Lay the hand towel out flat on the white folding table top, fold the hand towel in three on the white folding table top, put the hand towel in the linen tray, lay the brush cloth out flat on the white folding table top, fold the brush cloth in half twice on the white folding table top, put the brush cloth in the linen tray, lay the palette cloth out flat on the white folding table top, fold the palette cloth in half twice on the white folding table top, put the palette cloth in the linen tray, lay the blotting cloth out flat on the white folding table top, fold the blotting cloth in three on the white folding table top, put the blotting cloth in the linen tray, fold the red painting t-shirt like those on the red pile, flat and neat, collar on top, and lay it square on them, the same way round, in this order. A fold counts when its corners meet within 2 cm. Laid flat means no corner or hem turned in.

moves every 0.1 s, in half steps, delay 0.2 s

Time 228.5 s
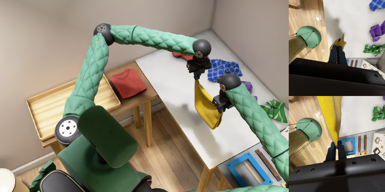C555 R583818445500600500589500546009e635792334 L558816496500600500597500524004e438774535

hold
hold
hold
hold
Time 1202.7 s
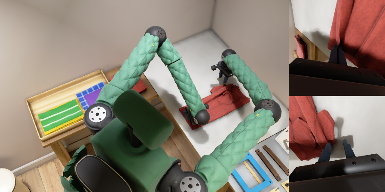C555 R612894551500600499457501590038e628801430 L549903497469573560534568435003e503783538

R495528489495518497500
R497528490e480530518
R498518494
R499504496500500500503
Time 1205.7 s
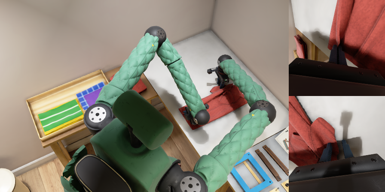C555 R610905549502600493475507597032e625807433 L549903497469574560534568435003e503783538

R501502496500500500495
R500500494
R500500492500500500491
R502500491
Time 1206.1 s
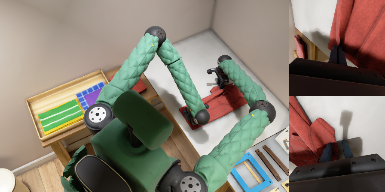C555 R610906549502600493475507597032e625807433 L549903497469574560534568435003e503783538

R502500493500500500495
R502500493
R500500492502500499496
R502500491
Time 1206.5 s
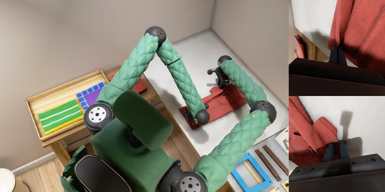C555 R610906547502600492475508597018e625807432 L549903497469574560534568435003e503783538

R502500491500500500496
R500500492
R500502492500500500497
R500500492
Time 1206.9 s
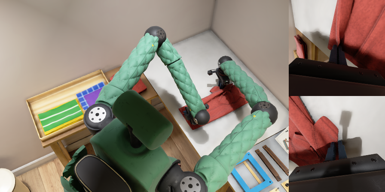C555 R610906546502600493475507597010e627807431 L549903497469574560534568435003e503783538

hold
hold
R501502496
hold
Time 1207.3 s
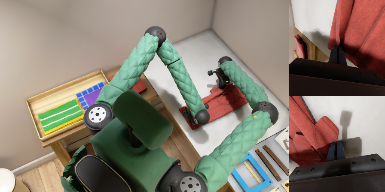C555 R610906546502600493475507597005e627807431 L549903497469574560534568435003e503783538

R501500496
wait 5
R501502496
hold
hold
R501500496
hold
hold
R499502496
hold
hold
R501500496
hold
hold
R499502498
hold
R499500496
hold
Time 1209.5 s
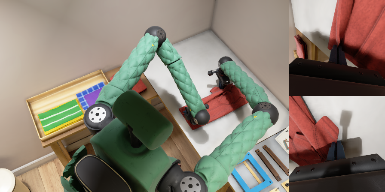C555 R610906546502600493475508597005e627807430 L549903497469573560534568435003e503783538

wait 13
R501502498
hold
hold
R499500496
hold
hold
hold
hold
hold
hold
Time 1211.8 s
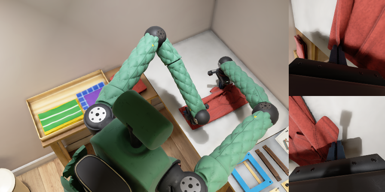C555 R610906546502600493475507597005e627807430 L549903497469574560534568435003e503783538

hold
hold
R501502498
hold
hold
R499500496
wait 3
R501498496
hold
R499498498
hold
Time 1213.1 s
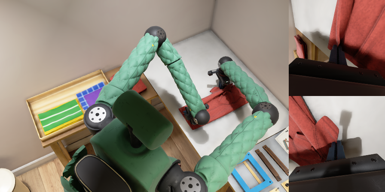C555 R611906545502600493475508597004e627807430 L549903497469574560534568435003e503783538

hold
R499498496501500502495
hold
hold
hold
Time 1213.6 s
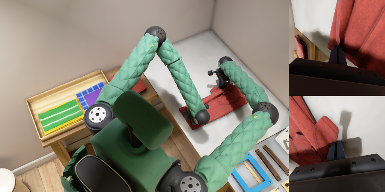C555 R610906545502600493475508597004e627807430 L549903497469574560534568435003e503783538

R499488502504496501500
R497480505508494500500
R496476507508492500500
R495476510505492503500
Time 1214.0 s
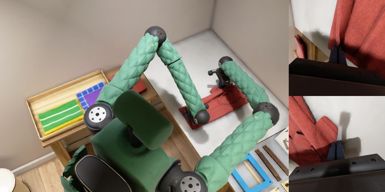C555 R610905546501600495473505596002e628807430 L549903497469574560534568435003e503783538

R493476512503492503500
R493478511502492501500
R491478511504492501500
R491478513504492501500
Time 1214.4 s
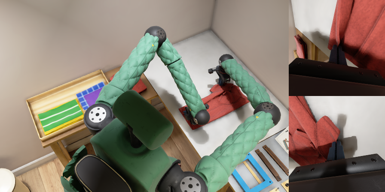C555 R609900549500600498468502595002e629805429 L549903497469573560534568435003e503783538

R493478512502492501500
R493480512500494500500e475504522
R493482512500494500500
R492482515500494500500
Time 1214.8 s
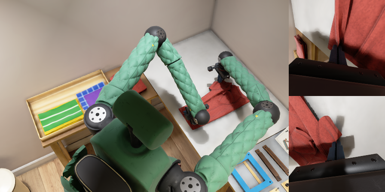C555 R608896552499600500462500593002e628804430 L549903497469573560534568435003e503783538

R492482515500494500500
R491482513502494499500
R494488508502496499500
hold
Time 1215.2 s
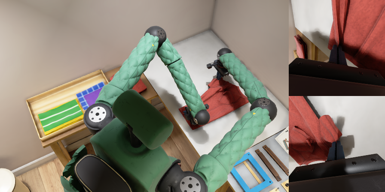C555 R606893555500600500459500591002e625803433 L549903497469574560534568435003e503783538

hold
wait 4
R501484502500498500500
R502472506500496500500
R502466501500496500500
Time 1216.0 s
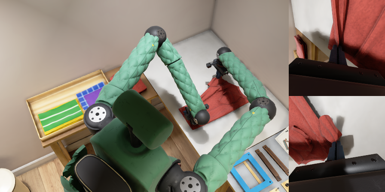C555 R606893556500600500458500591002e624802434 L549903497469574560534568435003e503783538

R504470493500496500500
R509472483500496500500
R512476478500496500500e506496492
R515478473
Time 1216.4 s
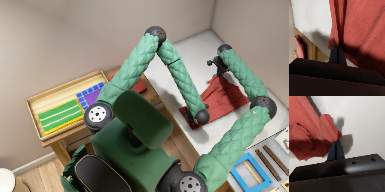C555 R606887557500600500455500589002e624800434 L549903497469574560534568435003e503783538

R514480471500498500500
R515482468502496501500
R515486466505496503500
R515490466505496503500
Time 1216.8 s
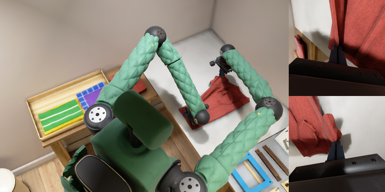C555 R609883552500600500453500588002e629796429 L549903497469573561534568435003e503783538

R514492469506496505500e520508475
R514496469507496504500
R514496469509496503500
R514498469510496505500
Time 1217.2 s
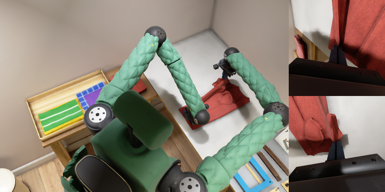C555 R612882545498600504451496587002e636795421 L550903497469573560534568435003e503783538

R515502468512496507500
R514504469512496507500
R512504471512496507500
R513508473514496506500e521526460
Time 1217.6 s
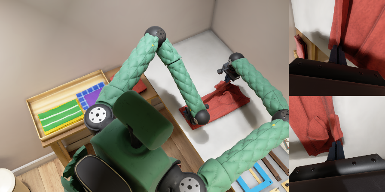C555 R615882539494599511449487585002e643796411 L549903497469573560534568435003e503784538

R513510473517498507500
R511510474517498507500
R510516472515496508500
R511512474517496507500
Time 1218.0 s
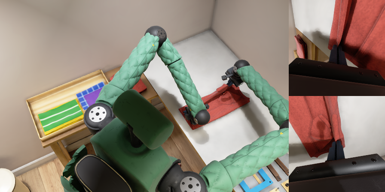C555 R618884534489597521447476582002e649799401 L550903497469573561534568435003e503783538

R509512474517496507500
R506518479517498509500
R507520481519498509500e512542463
R509522481519498509500
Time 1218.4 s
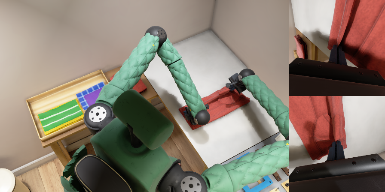C555 R621887528483593532447464577002e654805389 L550903497469573561534568435003e503783538

R507520483519498509500
R505510490512498505500
hold
R496496501502500499500
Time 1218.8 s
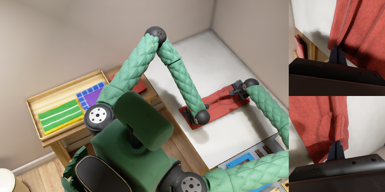C555 R623892524477587544449451570002e658812379 L550903497469573561534568435003e503783538

hold
R496498499500500500500
hold
hold
